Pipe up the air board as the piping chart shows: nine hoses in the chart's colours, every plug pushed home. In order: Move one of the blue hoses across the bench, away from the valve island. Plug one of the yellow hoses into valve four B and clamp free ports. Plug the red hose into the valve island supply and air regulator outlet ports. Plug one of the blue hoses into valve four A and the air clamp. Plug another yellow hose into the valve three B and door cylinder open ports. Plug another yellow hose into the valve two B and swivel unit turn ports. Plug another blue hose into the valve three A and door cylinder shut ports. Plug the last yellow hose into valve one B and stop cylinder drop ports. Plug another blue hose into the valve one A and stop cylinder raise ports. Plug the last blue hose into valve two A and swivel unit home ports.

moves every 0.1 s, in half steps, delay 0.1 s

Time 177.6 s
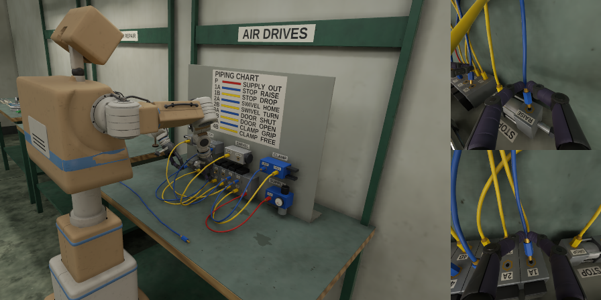C518 R493641567514593534429486569001t500492647i500509648e487547496 L453643603556580478443557560002t500509647i500491648e366559602

R507498507 L508498506
R507500507 L508498506
R507498504 L507498504
R504496501 L504496501
R499490499 L499494501
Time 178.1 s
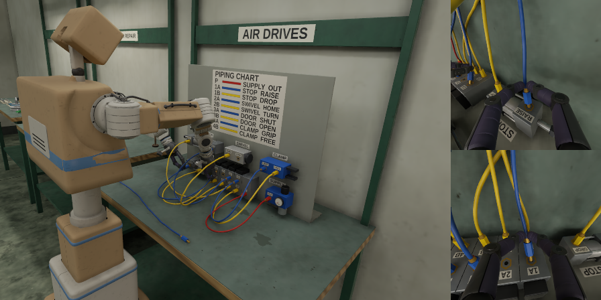C518 R495641569514593534429486569001t500492647i500509648e485548497 L455644605556580478443557560002t500509647i500491648e369560600

R494482497t500517491i500476487 L496492504
R493476499t500520490i500472484 L494490506
R494474500t500522488i500469481 L494488506
R497472503t500525486i500465478 L494488506
R500474503t500527484i500462475 L497490506
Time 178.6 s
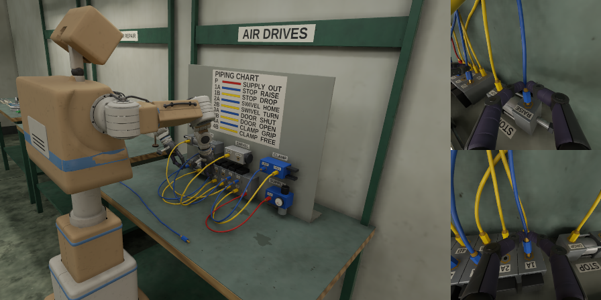C518 R493638569514593533429486569001t500492647i500509648e486546497 L455643606556580478443557560002t500509647i500491648e368559601

R506482509t500529482i500460471 L503492509
R510490513 L508494511
R514494514 L513496513
R515494513 L514496514
R518494516 L517496517
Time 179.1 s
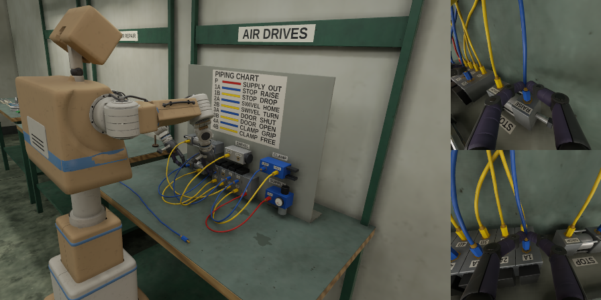C518 R494635571513593533429486569000t500492647i500508647e484545498 L455642607556580478443557560002t500509647i500491648e370559600

R521496519 L518494519
R520496517 L515496519
hold
hold
hold
